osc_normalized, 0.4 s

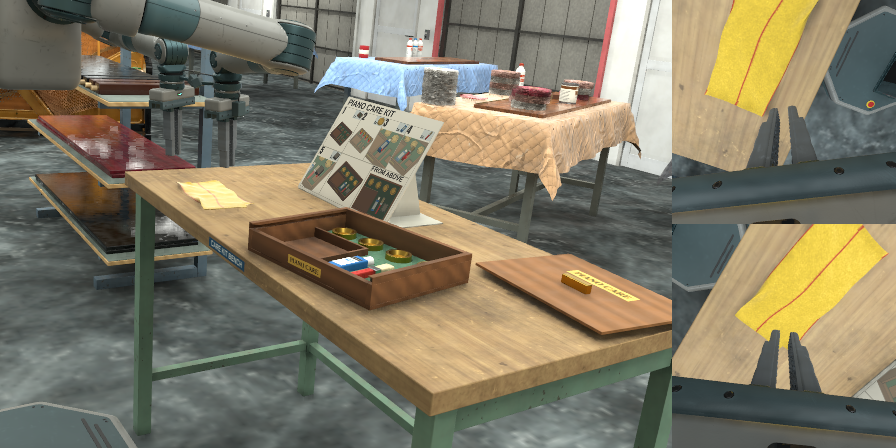R 530 38 110, 5 0 -100, 88 48 4, 13. L 448 195 110, 5 1 -100, -88 -47 -5, 13. Base. Camera -317 -1676 526, 55 79 -28, 83 -55 9

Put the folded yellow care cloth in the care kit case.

[0.125, 0.073, 0.023, -0.008, 0.055, 0.334, 0.79, -0.012, -0.085, 0.012, -0.019, 0.056, 0.340, 0.79, 0.000, 0.000, 0.000]
